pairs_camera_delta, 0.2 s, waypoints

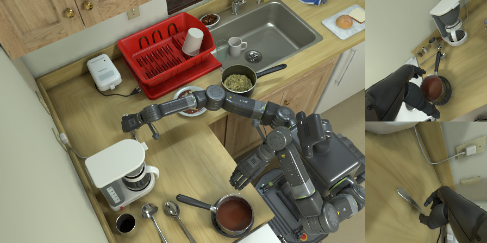R -255 30 1711, -16 8 98, -92 35 -18, 12, tips 15 28 124, 15 66 125, 7 43 74, -10 40 66, -22 39 59. L 235 195 1306, 6 53 85, 86 -46 22, 96, tips 15 12 123, 21 -106 124, 4 -106 125, -13 -107 122, -28 -104 102. Camera 1485, -6 -52 -85

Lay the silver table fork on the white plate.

R: position x=+1 y=+2 z=+8 rotation rx=+0.0 ry=+0.2 rz=+0.3 grip=+1 thumb thumb_x=+0 thumb_y=+0 thumb_z=+0 index index_x=+0 index_y=+0 index_z=+0 middle middle_x=+0 middle_y=+0 middle_z=+0 ring ring_x=+0 ring_y=+0 ring_z=+0 little little_x=+1 little_y=+0 little_z=+0 | L: position x=+0 y=+0 z=+0 rotation rx=+0.2 ry=-0.1 rz=+0.2
